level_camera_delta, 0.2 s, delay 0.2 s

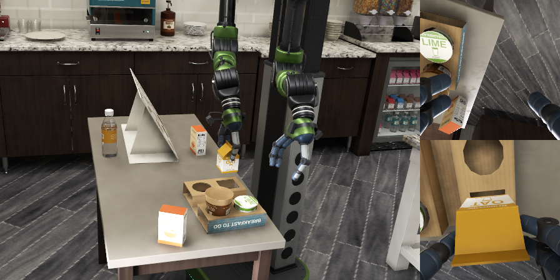R 103 643 1461, -1 100 1, -33 -1 94, 51, tips 0 -35 145, 12 34 146, -12 34 146. L 251 582 1232, -27 95 -15, 47 0 -88, 76, tips 0 47 145, 12 -46 147, -12 -46 147. Base. Camera 811, 2 38 92, 100 -6 0

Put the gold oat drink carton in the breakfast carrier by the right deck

R504538498499500500485t500520495i500484497m500484497 L499500500500500500501t500501500m500500500 B500500500
